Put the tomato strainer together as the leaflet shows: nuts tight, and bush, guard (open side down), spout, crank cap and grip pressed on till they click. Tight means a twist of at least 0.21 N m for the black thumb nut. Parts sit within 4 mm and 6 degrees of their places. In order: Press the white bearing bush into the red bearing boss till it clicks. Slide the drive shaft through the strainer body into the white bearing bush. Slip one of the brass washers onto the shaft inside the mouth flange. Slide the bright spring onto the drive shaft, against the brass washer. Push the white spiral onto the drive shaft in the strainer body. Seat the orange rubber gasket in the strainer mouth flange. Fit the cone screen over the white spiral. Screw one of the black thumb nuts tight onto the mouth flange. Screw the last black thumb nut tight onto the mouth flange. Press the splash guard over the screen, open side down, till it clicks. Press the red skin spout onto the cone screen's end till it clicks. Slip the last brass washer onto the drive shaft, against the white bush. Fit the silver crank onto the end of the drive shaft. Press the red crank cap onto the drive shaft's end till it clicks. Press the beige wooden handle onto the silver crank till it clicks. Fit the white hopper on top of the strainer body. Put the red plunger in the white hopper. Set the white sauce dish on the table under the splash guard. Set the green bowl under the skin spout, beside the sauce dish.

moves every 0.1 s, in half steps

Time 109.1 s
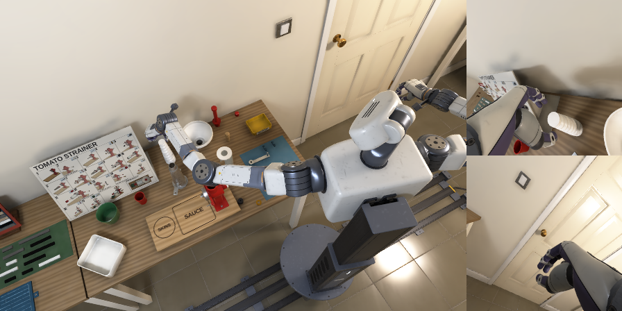C559 R671786490486593535466462586008t515535625i523559625m506559625r490540566l478539560e731730386 L388811463500600500594500467060t515490624i523416625m506415625r490460566l478461559e458761386

hold
hold
hold
L500524500
L499546498501498502500
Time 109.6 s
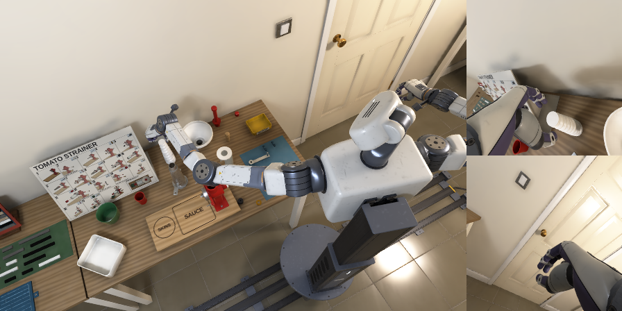C559 R671786490486593535466462586008t515535625i523559625m506559625r490540566l478539560e731730386 L388814463500600500594499467060t515490624i523416625m506415625r490460566l478461559e459761387

L498560501
L499556503
L501548506
L502534504
L501520502
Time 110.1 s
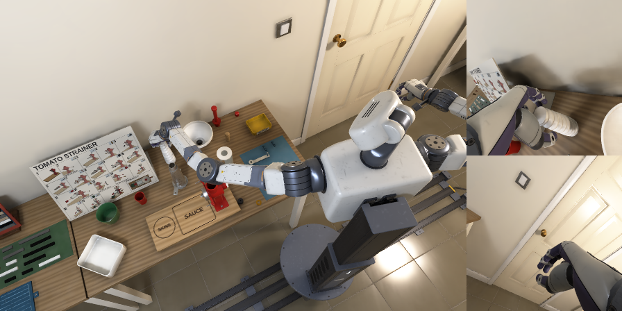C559 R671786490486593535466462586008t515535625i523559625m506559625r490540566l478539560e731730386 L388826464500600500595500468060t515490624i523416625m506415625r490460566l478461559e462766390

L499510498
hold
hold
hold
Lt500487500i500512500m500512500
L500500500t500486500
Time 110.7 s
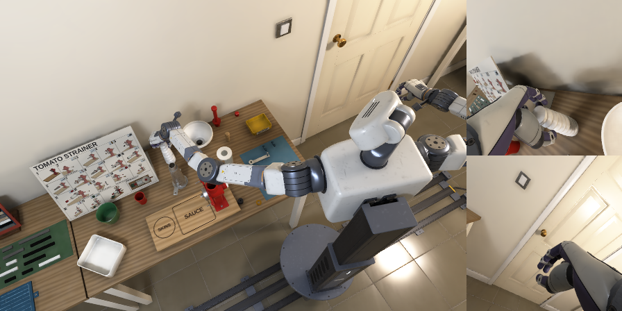C559 R671786490486593535466462586008t515535625i523559625m506559625r490540566l478539560e731730386 L388827464500600500595500468047t515484624i524422625m506422626r490460566l478461559e462766391

Lt500487500i500512500m500512500
Lt500490500i500512500m500512500
Lt500501500i500511500
Lt501491498i500502499m500504498r500500499l501499499
Lt502477494i499504498m500506496r500500497l501499498
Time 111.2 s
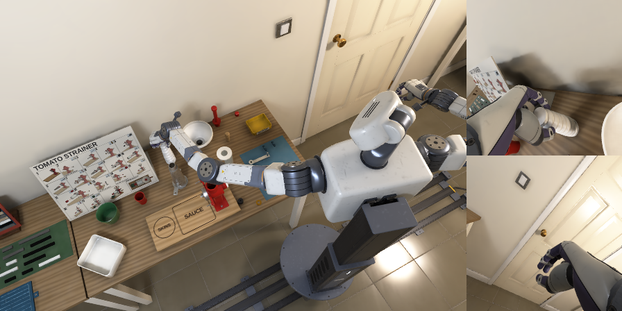C559 R671786490486593535466462586008t515535625i523559625m506559625r490540566l478539560e731730386 L388827464500600500595500468033t515480625i524431625m506431626r490460565l479461559e462766391

Lt503466489i498507497m500509495l501500497
Lt503471491i498511497m499512495r500500497l501500497
Lt503472491i498516496m499517494r500500497
Lr500500497l500500498
Lr500500497l500500498
hold
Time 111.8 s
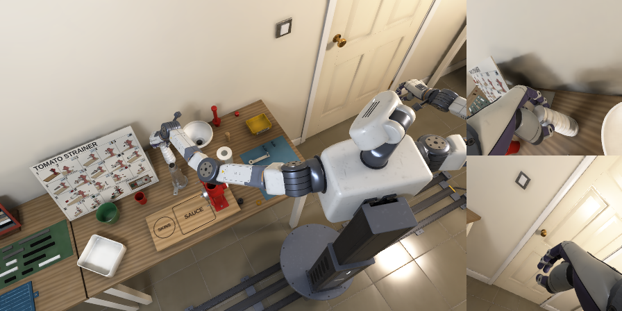C559 R671786490486593535466462586008t515535625i523559625m506559625r490540566l478539560e731730386 L388827464500600500595500468031t516476624i524430625m506430625r490460560l479461554e462766391

Lt502471490r500499497l500499498
hold
hold
L499498498r500499499l500499499
hold
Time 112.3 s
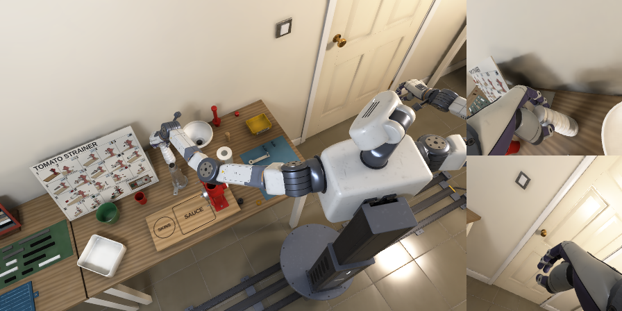C559 R671786490486593535466462586008t515535625i523559625m506559625r490540566l478539560e731730386 L388827463500600500595500468031t516476624i524430625m506430625r490459557l478459552e462766391

hold
Lr500499499l500499499
hold
L500494500
L500474500500498500500
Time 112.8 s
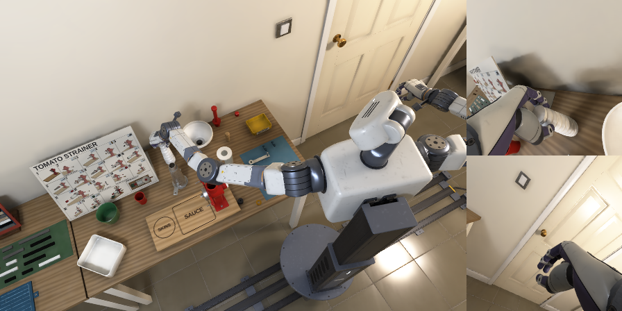C559 R671786490486593535466462586008t515535625i523559625m506559625r490540566l478539560e731730386 L388826463500600500595500468031t516476624i524430625m506430625r490458556l478458551e462766390

L500444496498494496500
L496410479499480489500e477460487
L495386464498466479500
L509382461504458464500
L528386467510458450500
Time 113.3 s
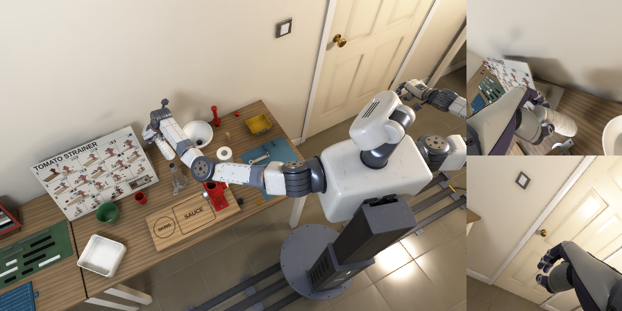C559 R671786490486593535466462586008t515535625i523559625m506559625r490540566l478539560e731730386 L389803458516599503598484490031t516476624i524431625m506430625r490458556l478458551e458757388

L549406481522468442500
L563426488527478439500
L564460471528490450500
L553488446521500467500
L528512423510508488500
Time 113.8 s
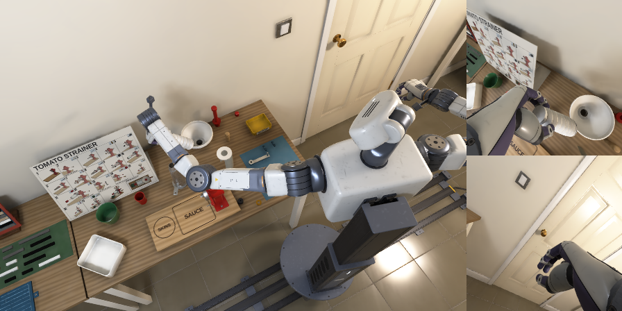C559 R671786490486593535466462586008t515535625i523559625m506559625r490540566l478539560e731731386 L403791450550583524586449495031t515476624i524431625m506430625r490458556l478458551e454754378

L507524418499512503500e486484395
L496528423493510504500t501471490m500515495r499499499
L494528436
L494518463
L498508483499500498500
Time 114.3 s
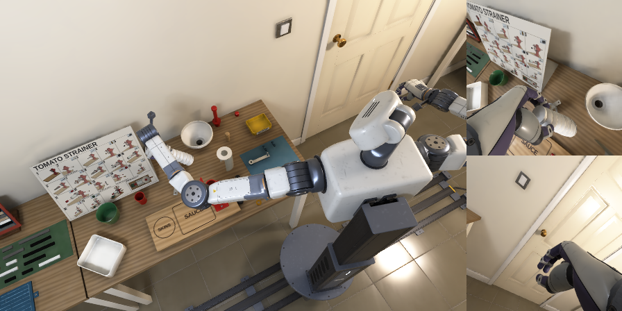C559 R671786490486593535466462586008t515535625i523559625m506559625r490540566l478539560e731730386 L402796435550585519587451492031t514476624i524431625m506429626r489457556l478458551e452750359

hold
hold
hold
B499503497
B496513490
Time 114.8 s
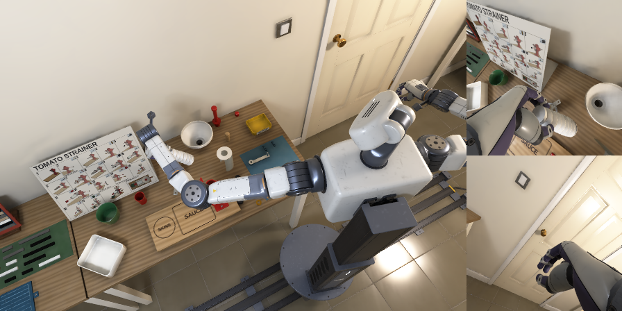C559 R671786490486593535466462586008t515535625i523559625m506559625r490540566l478539560e731730386 L402796436550585518587451491031t514476624i524431625m506429626r489457556l478458551e452750359

B492527478
B488540467
B484550459
B480556454
B477557453
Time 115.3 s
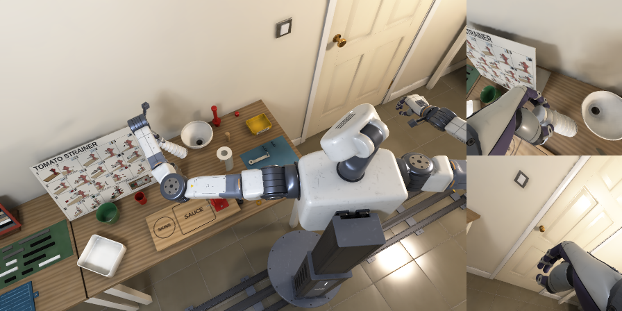C559 R665786466491593537478462590008t515535625i523559625m506559625r490540566l478539560e714730359 L392797450552585511585450480031t514476624i524431625m506429626r489457556l478458551e433750367

B476556453
L503496501 B477549458
B479539465
B484528474
B492515485
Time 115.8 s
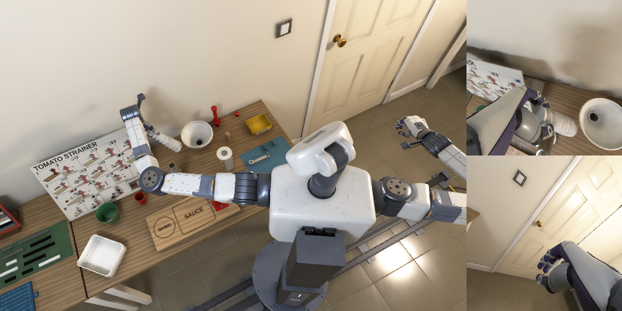C559 R658785442496592538490462592008t515535625i523559625m506559625r490540566l478539560e690730327 L385797461553584504581450469031t514476624i524431625m506429626r489457556l478458551e414750375

hold
Lt504471490m500516494
hold
hold
hold
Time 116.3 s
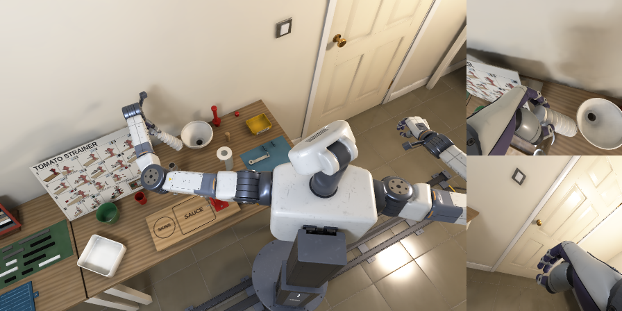C559 R660786442496593538490462592008t515535625i523559625m506559625r490540566l478539560e689730326 L387796462553585504581451469031t515476624i524431625m506430625r489457556l478458551e414750375

hold
hold
hold
hold
hold
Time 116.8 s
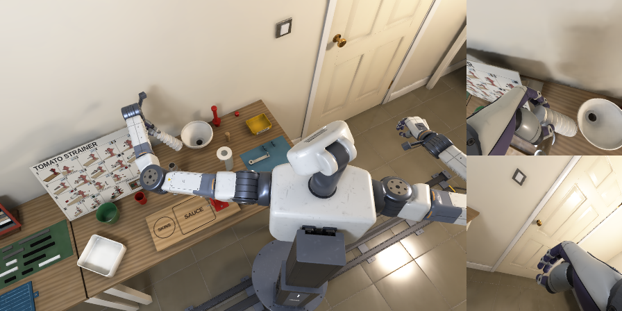C559 R660786442496593537490462592008t515535625i523559625m506559625r490540566l478539560e689730326 L386796462553585504581451469031t515476624i524431625m506430625r489457556l478458551e413750375

hold
L495508487502490474500
L492518472505480448500
L490532451508476433500
L492540437512478431500
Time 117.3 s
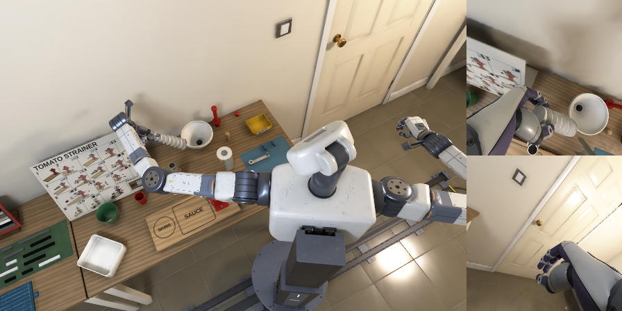C559 R660786442496593538490462592008t515535625i523559625m506559625r490540566l478539560e689730326 L386800456576563515564427475031t515476624i524431625m506430625r489457556l478458551e414753376

L494544422514476432500
L495544417514472432500
L501540410513468437500
L508534410511466443500
L513524412507464452500
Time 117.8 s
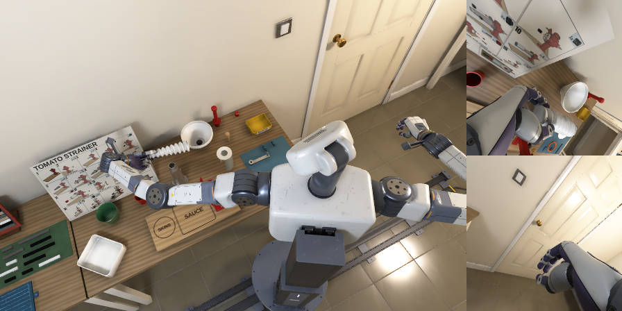C559 R659786442496593538490462592008t515535625i523559625m506559625r490540566l478539560e689730326 L386808436590514542525406478031t515476624i524431625m506430625r489457556l478458551e416764365

L518512417502462461500
L524500411495456469500e541562362
L529494399488452472500
L533494381484456477500
L535502367481464481500
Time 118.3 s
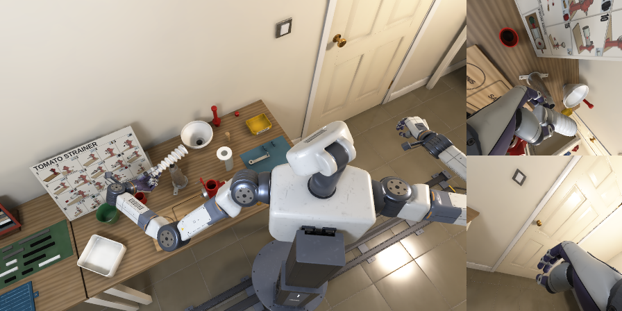C559 R659786442496593538490462592008t515535625i523559625m506559625r490540566l478539560e689730326 L392808413570499572508401492031t515476624i524431625m506430625r489457556l478458551e427777332

L528522362482484487500
L515542368486506491500
L505560378493528495500
L499570388497540495500
L497570403500546496500
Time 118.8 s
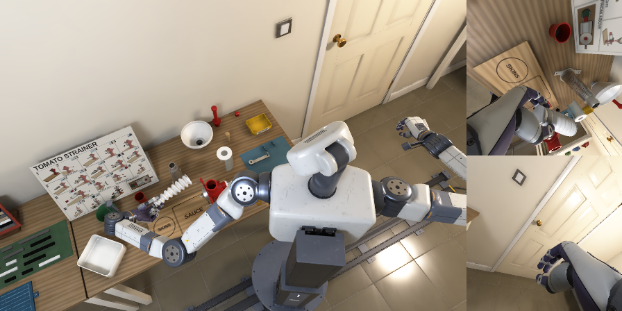C559 R659786442496593538490462592008t515535625i523559625m506559625r490540566l478539560e689730326 L394820381578502563502400500031t516476624i524431625m506430625r489457556l478458551e433776318

L500564417500546496500
L515546447501536497500
L531528477502524499500
L529514496500514500500
hold
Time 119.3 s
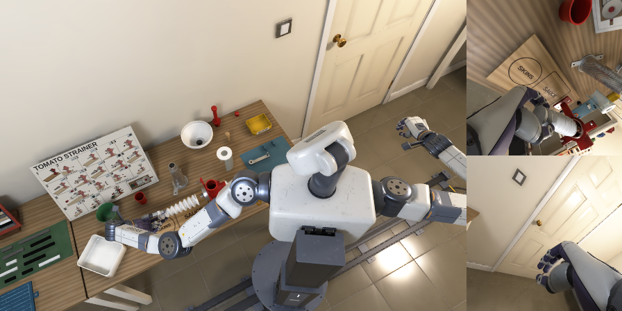C559 R660786442496593538490462592008t515535625i523559625m506559625r490540566l478539560e689730326 L399828371590500544500400500031t516476624i524431625m506430625r489457556l478458551e429775323

hold
hold
hold
Lt502471490i497515495m500515495
L503500501
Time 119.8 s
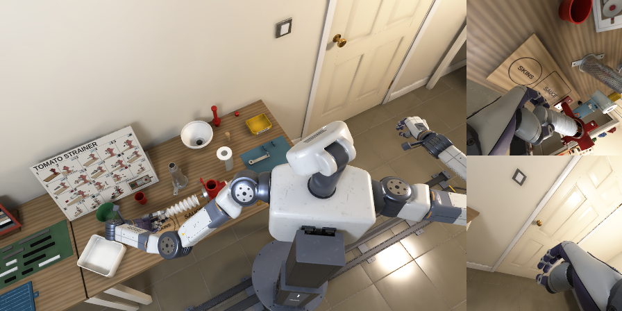C559 R659786442496593538490462592008t515535625i523559625m506559625r490540566l478539560e689730326 L399828371590500544500400500031t515476624i524431625m506430625r489457556l478458551e429775324

L506500503502498499500
L508500507
L508498507501496497500
L508498507
L510500506
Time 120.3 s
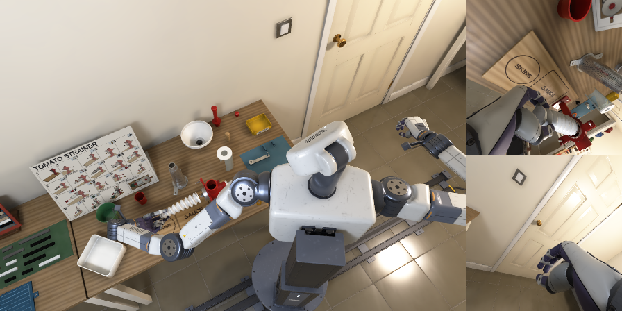C559 R659786442496593538490462592008t515535625i523559625m506559625r490540566l478539560e689730326 L401828373589499546499400500031t515476624i523431625m506430625r489457556l478458551e431777322

L512500505
L509500504
L506498503
L506498503
L507498505
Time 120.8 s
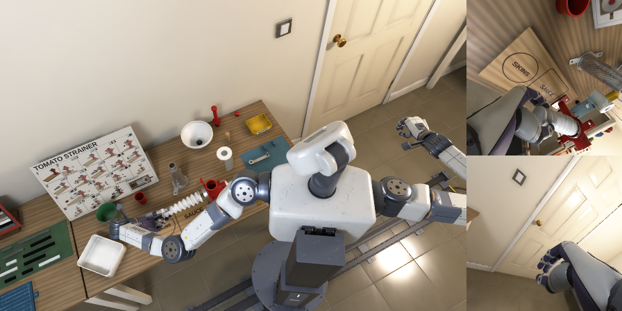C559 R659786442496593538490462592008t515535625i523559625m506559625r490540566l478539560e689730326 L403828374589499546499400500031t515476624i523431625m506430625r489457556l478458551e432777321

L510500506
L510500506
L512500505
L500498500
hold
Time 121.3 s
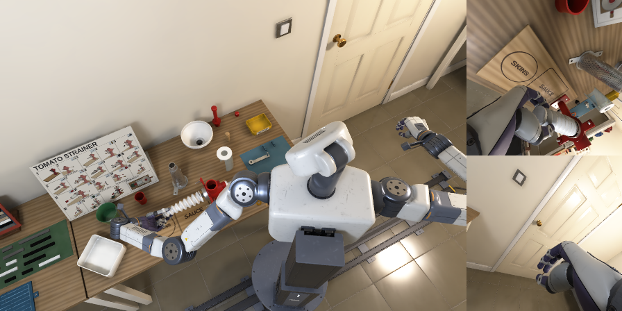C559 R659786442496593538490462592008t515535625i523559625m506559625r490540566l478539560e689730326 L404828374589499546499400500031t515476624i523431625m506430625r489457556l478458551e433778320

hold
hold
hold
hold
hold
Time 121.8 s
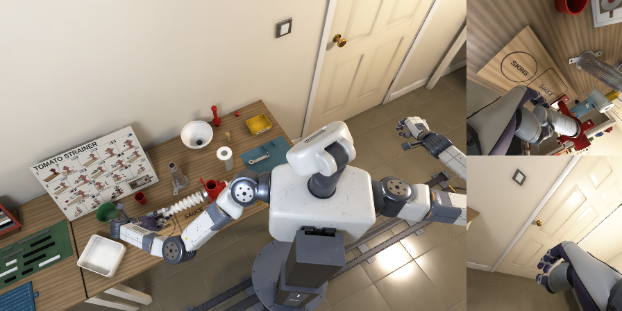C559 R659786442496593538490462592008t515535625i523559625m506559625r490540566l478539560e689730326 L404828374589499546499400500031t515476624i523431625m506430625r489457556l478458551e433778320

L503500501
L505500502506500503500
L504500503521500510500t501471490i498515496
L503500501535500516500
L504498503541500519500
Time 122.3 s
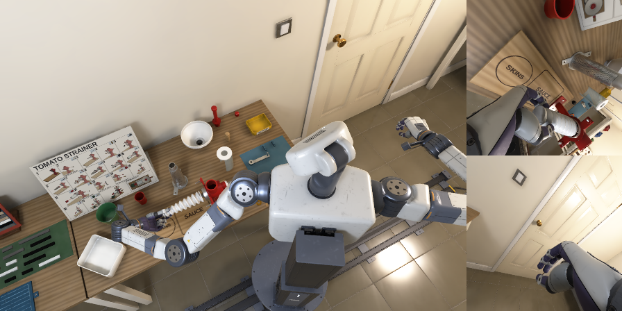C559 R659786442496593538490462592008t515535625i523559625m506559625r490540566l478539560e689730326 L404828374589498545506401484031t515476624i523431625m506430625r489457556l478458551e435780319

L504498503542500521500
L504498503542500521500
L502498504542500521500
L503498501542500521500
L504498503542500521500
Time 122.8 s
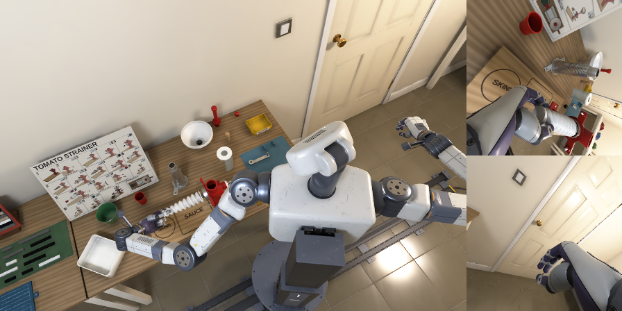C559 R659786442496593538490462592008t515535625i523559625m506559625r490540566l478539560e689730326 L404828374590498545523415452031t514476624i523431625m506430625r489457556l478458551e441785317

L506500499542498521500
L504500500536498517500
L504498500522500511500
hold
L504498503
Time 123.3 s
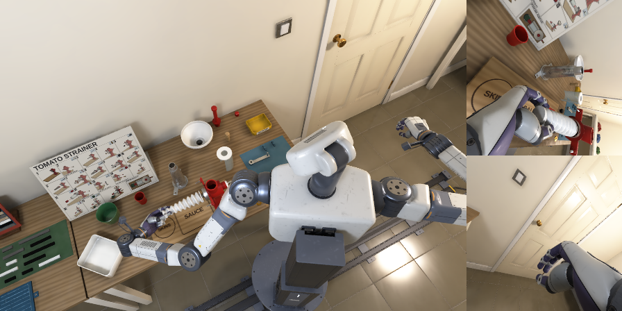C559 R659786442496593538490462592008t515535625i523559625m506559625r490540566l478539560e689730326 L404828374590499545531429436031t514476624i523431625m506429625r489457556l478458551e445789318

L504500503502500499500
hold
hold
hold
L503498501513500507500
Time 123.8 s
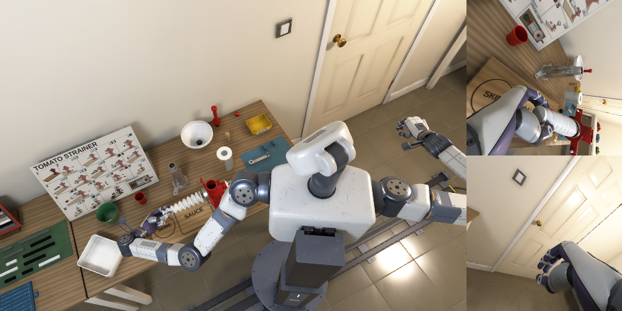C559 R659786442496593538490462592008t515535625i523559625m506559625r490540566l478539560e689730326 L404828374589498545531430436031t514476624i523431625m506429625r489457556l478458551e445789318

L504498500528500515500
L505500502539500518500
L503502501541500519500
L503500501542500521500
L504498503542500521500
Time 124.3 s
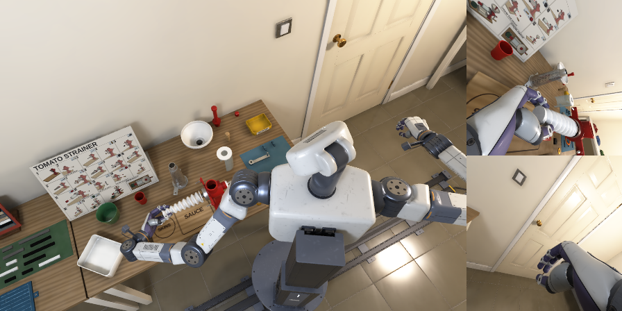C559 R659786442496593538490462592008t515535625i523559625m506559625r490540566l478539560e689730326 L404828374590498544540459418031t514476624i523431625m506429625r489457556l478458551e446793322

L505498502542500521500
L504498500542500521500
L504500500542500521500t503471491
L503498501540500520500
L503498501528500515500
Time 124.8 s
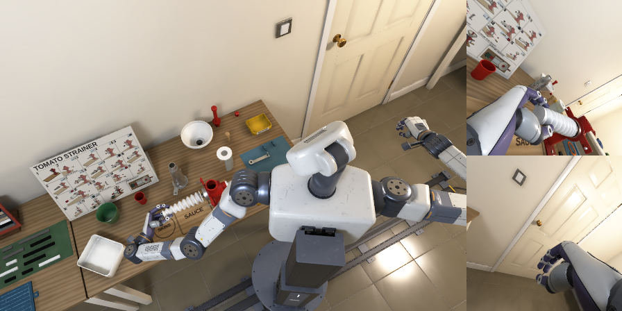C559 R659786442496593538490462592008t515535625i523559625m506559625r490540566l478539560e689730326 L404828374590498544544496410031t514476624i523431625m506430625r489457556l478458551e444795330

hold
L503500501
hold
hold
L503500501496500497500
L503500501482500491500
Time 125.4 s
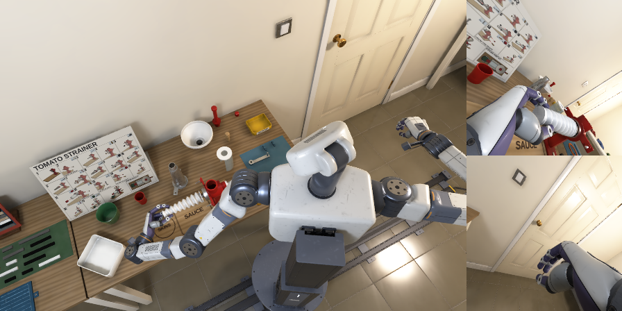C559 R659786442496593538490462592008t515535625i523559625m506559625r490540566l478539560e689730326 L404828374590498544544499410031t514476624i523431625m506430625r489457556l478458551e443795331

L502502504469502484500
L502500504464502483500t504471490
L503502501463500481500
L504500503461500482500
L503498501461500482500
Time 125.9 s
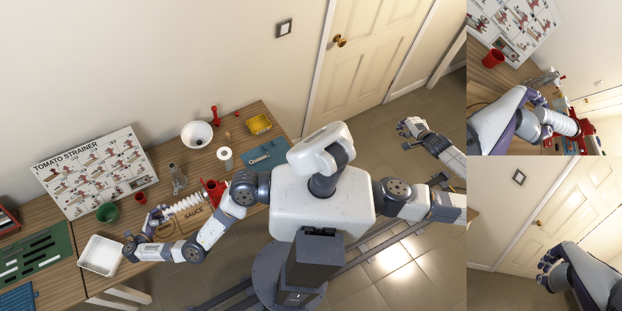C559 R659786442496593538490462592008t515535625i523559625m506559625r490540566l478539560e689730326 L404828374590498544541469414031t514476624i523431625m506430625r489457556l478458551e446794325

L503498501461500482500
L503502501463500481500
L503502501463500481500
L504500503461500482500
L504500500461500482500
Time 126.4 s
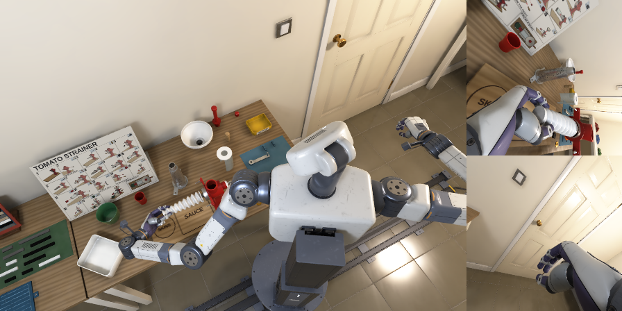C559 R659786442496593538490462592008t515535625i523559625m506559625r490540566l478539560e689730326 L404828374590498544534438429031t514476624i523431625m506430625r489457556l478458551e446791320

L503500501461500482500
L503498501461500482500
L503498501461500482500t505471490
L502502504463502481500
L502502504463502481500
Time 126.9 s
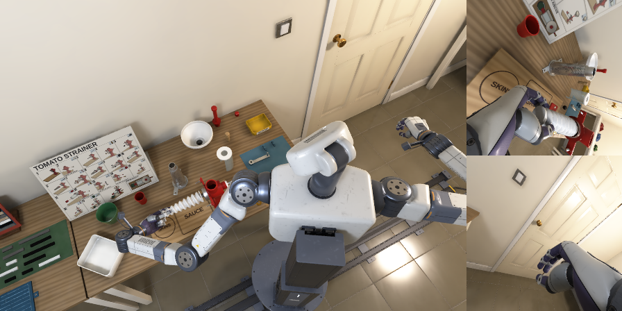C559 R659786442496593538490462592008t515535625i523559625m506559625r490540566l478539560e689730326 L404828374589499545522415453031t515476624i523431625m506430625r489457556l478458551e442786317

L503500501464500483500
L504496500462500483500
L504498500461500482500
L502498504461502482500
L503502501463500481500
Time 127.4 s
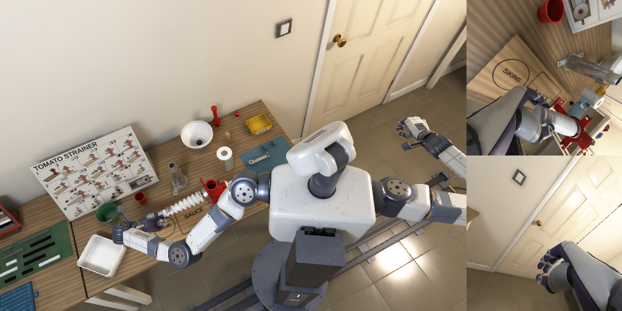C559 R659786442496593538490462592008t515535625i523559625m506559625r490540566l478539560e689730326 L404828374589499545508402482031t516476624i523431625m506430625r489457556l478458551e437781318

L503500501463500481500
L504502500463500481500
L504498503468502485500
L502498504480502492500
hold
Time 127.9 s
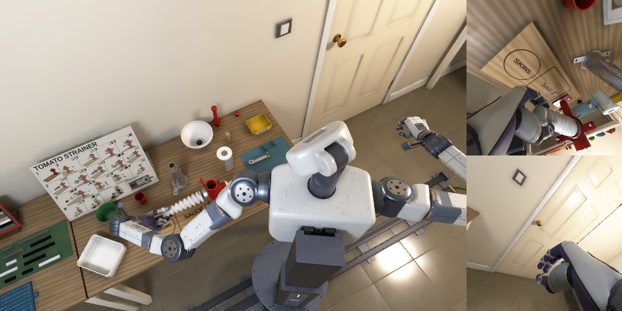C559 R659786442496593538490462592008t515535625i523559625m506559625r490540566l478539560e689730326 L404828374589500545496400508031t516476624i523431625m506430625r489457556l478458551e431777322

hold
hold
L503500501505500502500
L503498501518500509500
L504498503530500514500
